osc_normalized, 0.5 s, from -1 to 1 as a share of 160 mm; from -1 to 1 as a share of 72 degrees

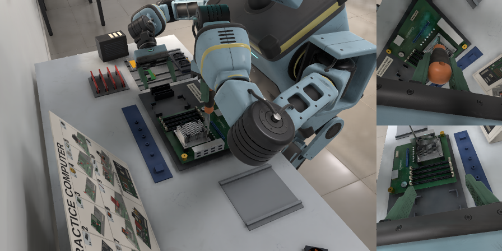R 397 -137 130, 0 82 -57, 100 1 0, 90. L 331 101 215, 1 0 -100, 87 49 1, 31. Base. Camera 659 735 732, -29 -69 -66, -92 40 -2

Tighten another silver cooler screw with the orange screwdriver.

[0.000, 0.000, 0.000, 0.000, 0.000, 0.000, -0.64, 0.000, -0.008, 0.005, 0.002, 0.002, 0.677, 1.00, 0.000, 0.000, 0.000]
